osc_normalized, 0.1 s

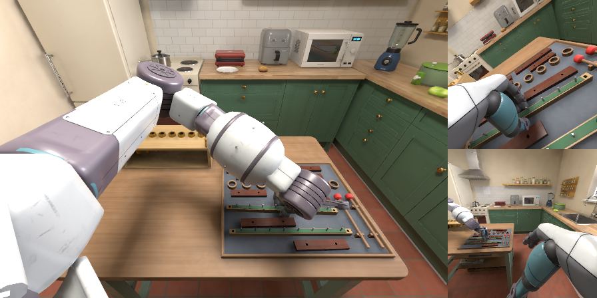R 401 -551 1152, -7 55 -83, 92 36 15, 119, tips 21 -13 152, 30 130 154, 6 130 155. L 621 142 829, 0 0 -100, -78 -62 0, 22, tips 21 -37 153, 34 -79 155, 9 -79 154. Base. Head 40 38. Camera 212 56 1370, 60 51 -61, 65 -76 0

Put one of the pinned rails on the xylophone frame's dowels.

[0.000, 0.000, 0.000, 0.000, 0.000, 0.000, -1.00, 0.000, 0.000, 0.000, 0.000, 0.000, 0.000, 0.000, 0.000, 0.000, 0.000, 0.000, 0.000, 0.000, 0.000, 0.000, 0.75, 0.000, -0.019, 0.000, 0.000, 0.019, 0.000, 0.000, 0.019, 0.000, 0.000, 0.000, 0.000, 0.000, 0.000]
